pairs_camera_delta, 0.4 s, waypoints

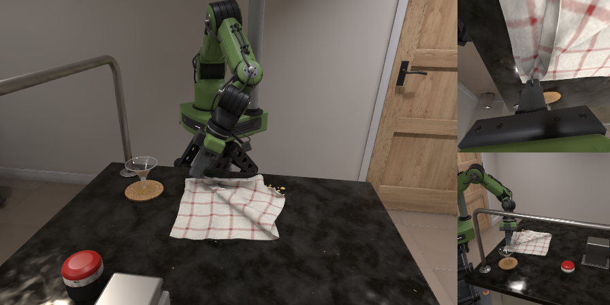R -91 53 832, -47 82 32, 13 42 -90, 2. Camera 1340, 1 -91 -42

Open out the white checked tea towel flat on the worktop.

position x=-8 y=+7 z=+6 rotation rx=-0.2 ry=+1.5 rz=+1.4 grip=+1
